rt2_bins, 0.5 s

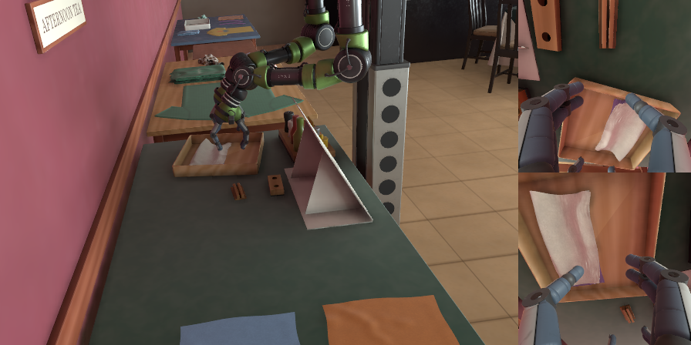R 421 -103 132, 1 2 -100, -98 22 -1, 60, tips 0 -39 146, 12 38 147, -12 38 146. L 424 88 132, -1 -1 -100, 100 0 -1, 60, tips 0 39 146, 12 -38 147, -12 -38 147. Base. Camera 469 1630 743, -8 -90 -42, -99 12 -7

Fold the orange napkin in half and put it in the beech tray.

0 129 132 128 125 131 160 133 128 128 128 128 128 128 128 128 128 127 130 127 128 128 128 133 128 128 128 128 128 128 128 128 128 128 128 128
